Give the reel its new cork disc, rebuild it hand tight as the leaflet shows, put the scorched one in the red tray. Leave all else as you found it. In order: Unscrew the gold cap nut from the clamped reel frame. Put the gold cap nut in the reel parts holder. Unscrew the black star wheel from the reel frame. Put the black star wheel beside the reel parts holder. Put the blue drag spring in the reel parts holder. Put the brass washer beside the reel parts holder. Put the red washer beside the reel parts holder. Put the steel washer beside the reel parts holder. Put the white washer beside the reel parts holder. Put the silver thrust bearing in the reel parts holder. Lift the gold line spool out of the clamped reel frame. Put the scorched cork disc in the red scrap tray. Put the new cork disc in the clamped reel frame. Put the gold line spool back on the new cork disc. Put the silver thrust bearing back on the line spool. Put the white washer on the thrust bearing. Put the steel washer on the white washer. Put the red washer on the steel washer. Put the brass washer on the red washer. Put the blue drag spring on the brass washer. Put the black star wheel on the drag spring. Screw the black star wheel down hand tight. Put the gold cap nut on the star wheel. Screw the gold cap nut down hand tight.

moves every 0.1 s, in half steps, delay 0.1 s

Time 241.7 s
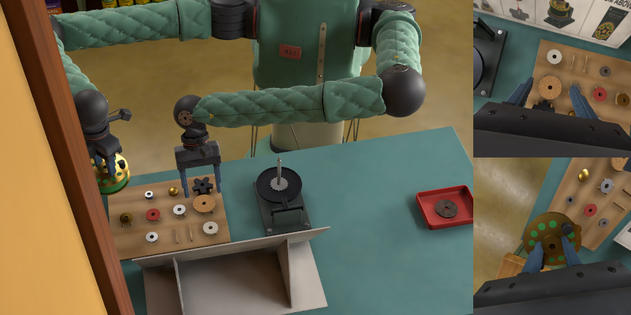C549 R400846544500600498577499436036e348822654 L461865535508589455402500482072e579786548

L501516501
L503512503
L503506503
hold
L501496501
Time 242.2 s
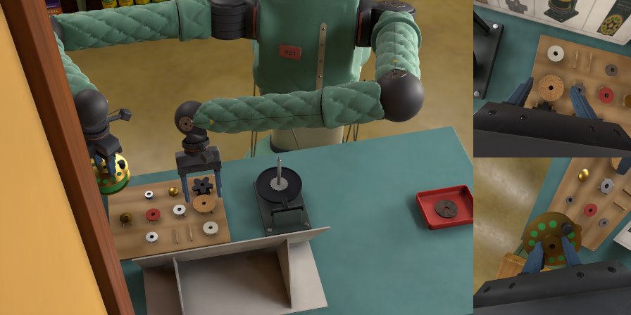C549 R400846544500600498577499436036e348822654 L461868535508589455402500482072e579788547

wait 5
L503496503
hold
hold
L503498503
L501500501500500500497
L503504500500500500507
L503508500
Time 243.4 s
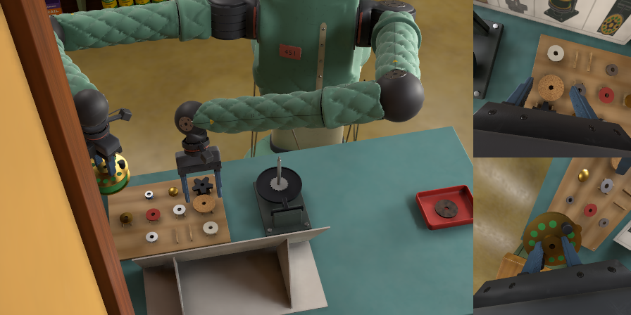C549 R400846544500600498577499436036e348822654 L462869535508589455402500482069e579788547

L501512501
L500512503
L502512504
L502514504
L502512504
